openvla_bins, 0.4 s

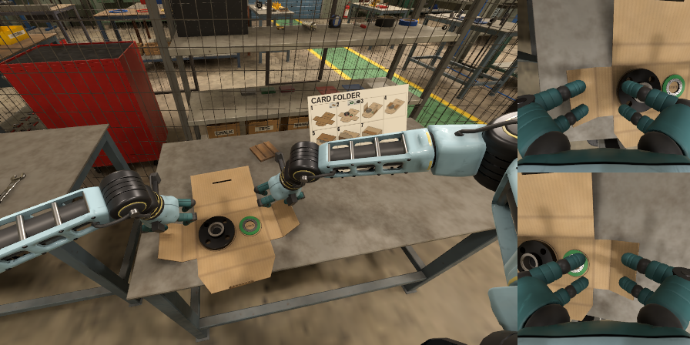R 48 79 626, -22 45 86, 94 -12 31, 41, tips 19 -29 113, 19 28 113, -19 28 113, -19 -29 113. L -225 129 574, 5 41 91, 97 -23 5, 41, tips 19 29 113, 19 -29 113, -19 -28 113, -19 28 113. Base. Camera 584, 0 -71 -70

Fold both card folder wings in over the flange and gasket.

153 148 107 46 79 158 255 128 98 143 128 157 142 128 159 143 128 99 142 100 129 134 81 193 77 197 128 145 143 128 109 142 128 108 143 128 148 142 128 128 128
